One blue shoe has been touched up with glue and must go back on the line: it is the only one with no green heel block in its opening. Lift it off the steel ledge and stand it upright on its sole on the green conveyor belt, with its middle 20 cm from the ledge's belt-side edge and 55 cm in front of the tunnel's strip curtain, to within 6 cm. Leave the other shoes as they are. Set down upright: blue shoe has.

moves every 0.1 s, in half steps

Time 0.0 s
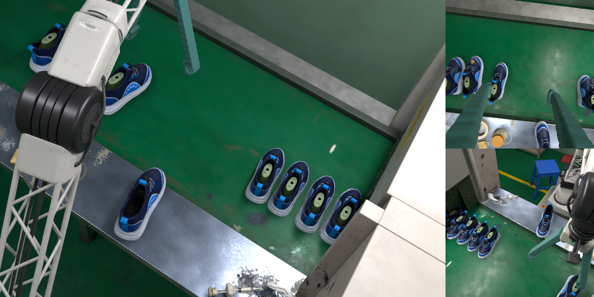C556 R489777517500600500585500447190e449698397

R500500500500500500460
R500502484500500500460
R499506460500498500460
R499508432500496500500
R501516410500494500460
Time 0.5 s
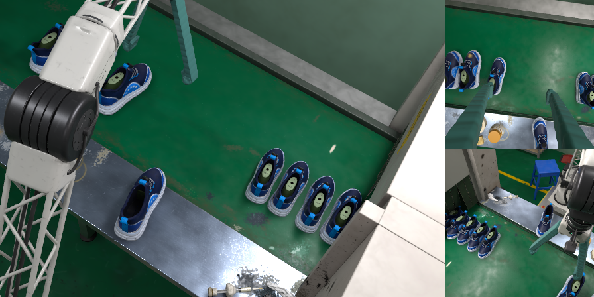C556 R489780507500600500586500449176e447692389

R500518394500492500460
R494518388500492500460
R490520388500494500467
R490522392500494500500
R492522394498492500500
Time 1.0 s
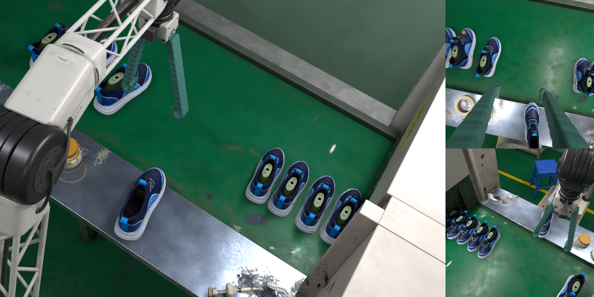C556 R488786477499600501589501455131e440676359

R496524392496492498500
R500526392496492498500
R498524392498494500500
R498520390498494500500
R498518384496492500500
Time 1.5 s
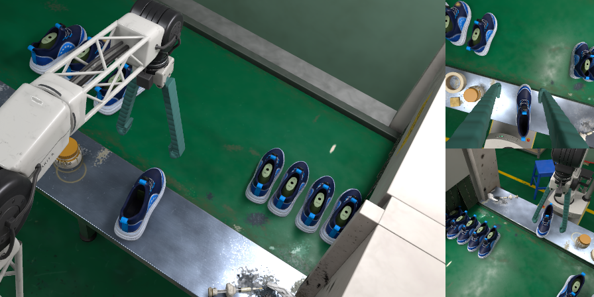C556 R487792448500600502592501461130e432668334

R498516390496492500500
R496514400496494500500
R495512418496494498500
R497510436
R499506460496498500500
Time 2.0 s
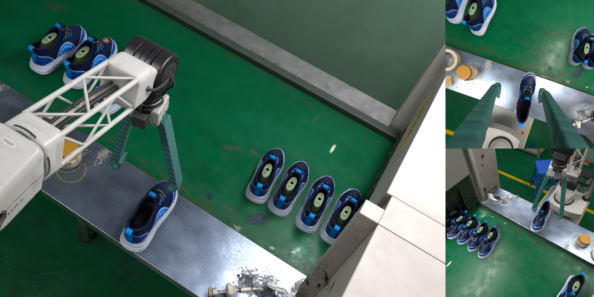C556 R487796425500600501594500466130e425665315

R500502484
hold
hold
R502502498
R510510486500502500500
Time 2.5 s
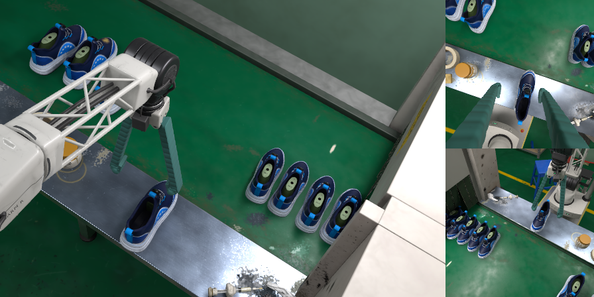C556 R487796424500600500594500466130e424665314

R520524474500506500500
R527546462500510500500
R527566456500512500500
R518580468500512498500
R508586484498512496460
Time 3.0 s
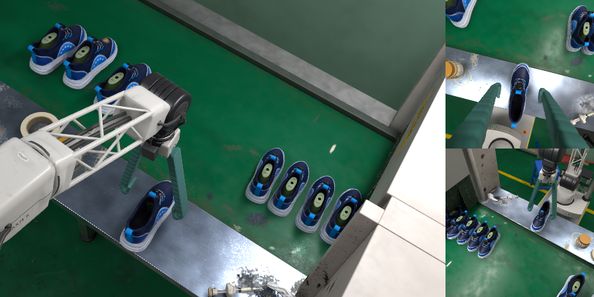C556 R493813415499600501590501457130e425665313

R502582494498508498460
R500570498500502498460
R500554500
R500538498
R502520500502500500460
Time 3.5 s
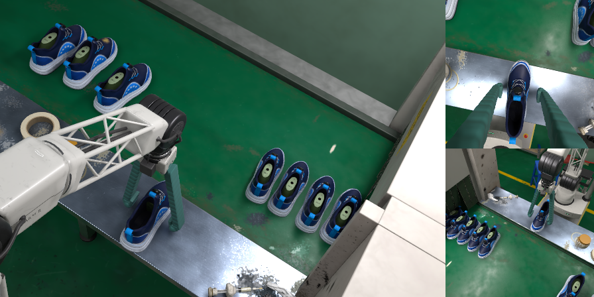C556 R493828415500600500589500455114e429666319

R500508500500500500460
R500500500500500500460
R500500500500500500460
R500500500500500500464
hold
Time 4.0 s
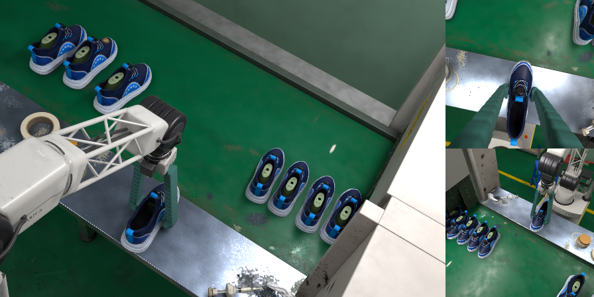C556 R493828415500600500589500455073e429666319

hold
hold
R502474500
R502444502
R502414508
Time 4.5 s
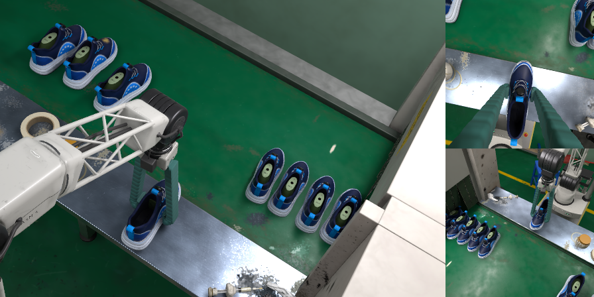C556 R493821415500600500589500455072e428665317

R508402522
R519412552
R531436580
R539464595
R540480599
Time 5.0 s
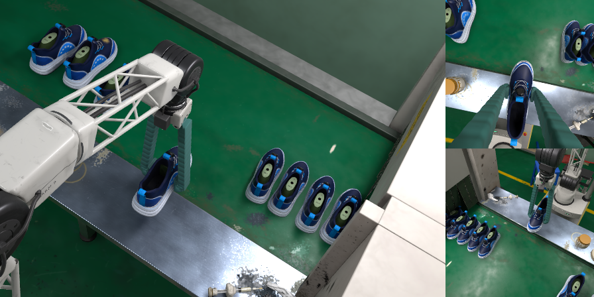C556 R500803433499600498589500455072e433667326

R542492603
R544498605
R546502603
R544502599
R540502603
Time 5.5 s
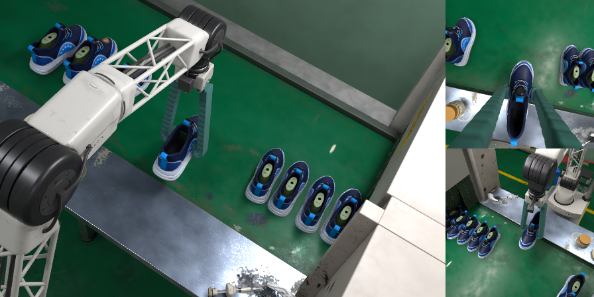C556 R512803460499600498589500455072e446675351

R536504605
R534512605
R534520599
R531522582
R523522558
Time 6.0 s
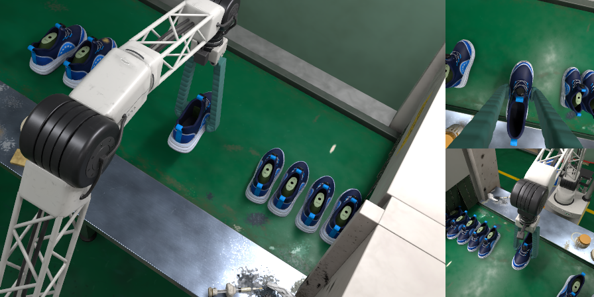C556 R520808486499600498589500455072e458687374

R512512530
R504502508
hold
hold
R498528500
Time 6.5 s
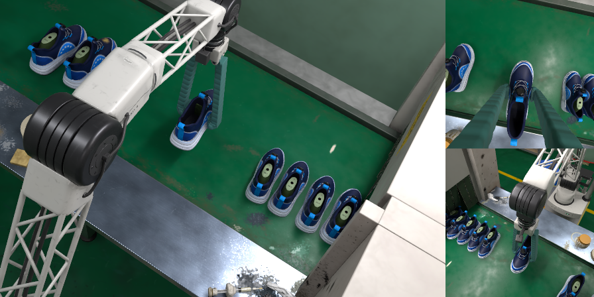C556 R521810488500600500589500455072e459688376

R498560500
R500588500
R502594500
R502586500
R500568500
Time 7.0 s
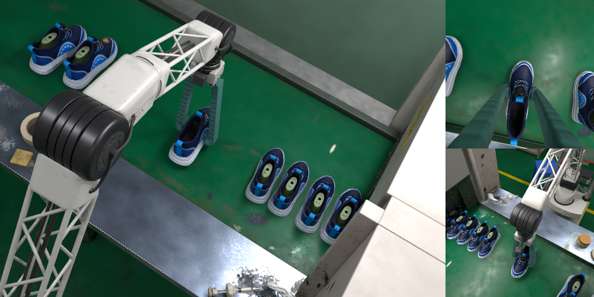C556 R521833488500600500589500455072e461691381

R500544498
R502528498500500500517
R502514498
R500512498
hold
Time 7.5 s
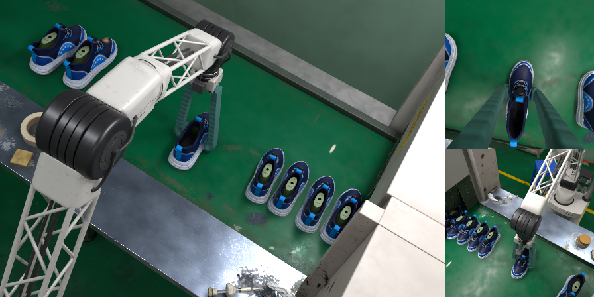C556 R521839488499600500589500455079e462692382

hold
hold
hold
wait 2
R500480500500500500540
R500458498500500500540
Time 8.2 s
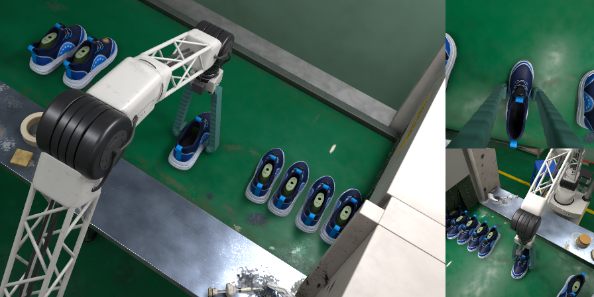C556 R521838488500600500589500455089e462692382

R498434498500500500540
R498418500500500500539
R498404502
R500400500
R502404498
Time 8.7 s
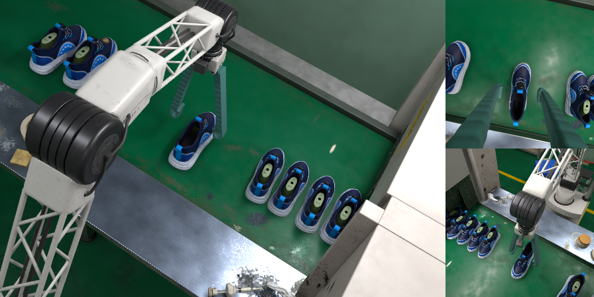C556 R521816488500600500589500455125e459688377

R504414498
R502432500
R500450502
R498474502
hold
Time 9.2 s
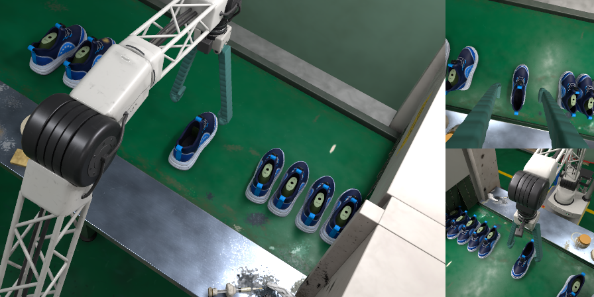C556 R521799488500600500589500455130e458687376

hold
hold
hold
hold
hold
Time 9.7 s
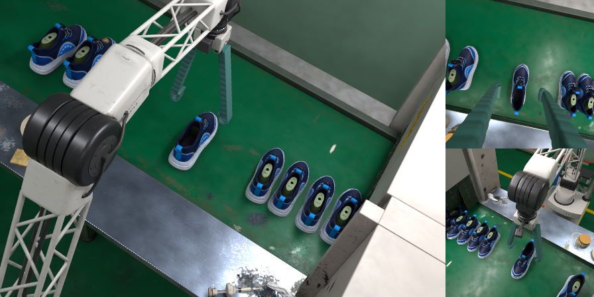C556 R521799488500600500589500455130e459688376

hold
hold
hold
hold
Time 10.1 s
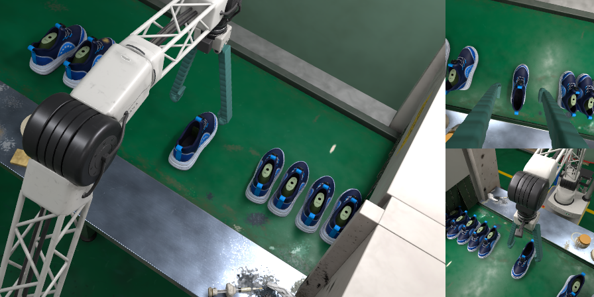C556 R521799488500600500589500455130e459688376

hold
hold
hold
hold
hold
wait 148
done
